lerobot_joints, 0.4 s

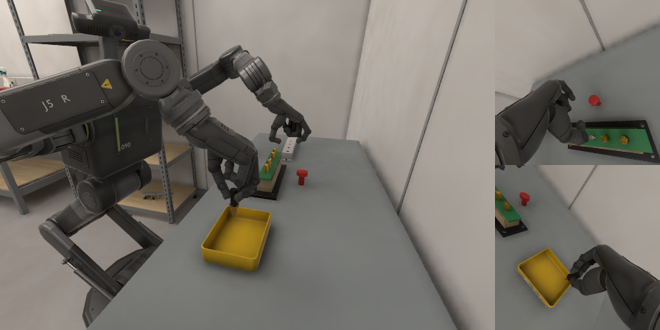R joints 113 54 -82 96 88 -72 19, 572 -232 143, -1 -1 -100, 90 43 -1, 4, tips 15 36 124, 24 56 125, 6 55 126, -10 43 56, -22 42 51. L joints 132 21 -113 88 83 -82 93, 599 109 128, -1 0 -100, -88 -48 1, 29, tips 16 -16 107, 16 -77 108, 6 -44 74, -10 -40 67, -21 -39 59. Torso joints 178. Base. Camera 726 -554 351, -33 85 -40, 93 36 0
{"right_j1.pos": 112.7, "right_j2.pos": 53.7, "right_j3.pos": -82.2, "right_j4.pos": 96.0, "right_j5.pos": 88.1, "right_j6.pos": -72.3, "right_j7.pos": 18.7, "right_grip.pos": 5, "right_thumb_x.pos": 14.9, "right_thumb_y.pos": 36.3, "right_thumb_z.pos": 124.4, "right_index_x.pos": 23.5, "right_index_y.pos": 56.1, "right_index_z.pos": 124.9, "right_middle_x.pos": 5.9, "right_middle_y.pos": 55.3, "right_middle_z.pos": 125.6, "right_ring_x.pos": -9.9, "right_ring_y.pos": 43.2, "right_ring_z.pos": 55.7, "right_little_x.pos": -21.9, "right_little_y.pos": 42.2, "right_little_z.pos": 51.1, "left_j1.pos": 131.6, "left_j2.pos": 21.0, "left_j3.pos": -112.7, "left_j4.pos": 88.0, "left_j5.pos": 83.1, "left_j6.pos": -82.0, "left_j7.pos": 92.7, "left_grip.pos": 31, "left_thumb_x.pos": 15.9, "left_thumb_y.pos": -16.1, "left_thumb_z.pos": 106.8, "left_index_x.pos": 15.9, "left_index_y.pos": -77.4, "left_index_z.pos": 107.8, "left_middle_x.pos": 6.4, "left_middle_y.pos": -43.6, "left_middle_z.pos": 73.9, "left_ring_x.pos": -10.0, "left_ring_y.pos": -40.3, "left_ring_z.pos": 66.6, "left_little_x.pos": -21.0, "left_little_y.pos": -39.2, "left_little_z.pos": 59.2, "t1.pos": 178.0, "forward.pos": 0.0, "left.pos": 0.0, "turn_left.pos": 0.0}

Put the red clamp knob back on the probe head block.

{"right_j1.pos": 112.8, "right_j2.pos": 53.7, "right_j3.pos": -82.2, "right_j4.pos": 96.0, "right_j5.pos": 88.1, "right_j6.pos": -72.4, "right_j7.pos": 18.7, "right_grip.pos": 0, "right_thumb_x.pos": 15.2, "right_thumb_y.pos": 46.2, "right_thumb_z.pos": 121.4, "right_index_x.pos": 22.2, "right_index_y.pos": 50.1, "right_index_z.pos": 122.9, "right_middle_x.pos": 5.5, "right_middle_y.pos": 49.4, "right_middle_z.pos": 123.5, "right_ring_x.pos": -10.0, "right_ring_y.pos": 43.5, "right_ring_z.pos": 55.6, "right_little_x.pos": -21.3, "right_little_y.pos": 41.5, "right_little_z.pos": 51.7, "left_j1.pos": 127.5, "left_j2.pos": 12.2, "left_j3.pos": -114.2, "left_j4.pos": 71.3, "left_j5.pos": 84.7, "left_j6.pos": -89.0, "left_j7.pos": 99.2, "left_grip.pos": 30, "left_thumb_x.pos": 15.8, "left_thumb_y.pos": -16.0, "left_thumb_z.pos": 106.8, "left_index_x.pos": 15.8, "left_index_y.pos": -77.5, "left_index_z.pos": 107.8, "left_middle_x.pos": 6.4, "left_middle_y.pos": -43.6, "left_middle_z.pos": 74.1, "left_ring_x.pos": -9.9, "left_ring_y.pos": -40.3, "left_ring_z.pos": 66.0, "left_little_x.pos": -20.7, "left_little_y.pos": -39.3, "left_little_z.pos": 59.4, "t1.pos": 178.0, "forward.pos": 0.0, "left.pos": 0.0, "turn_left.pos": 0.0}
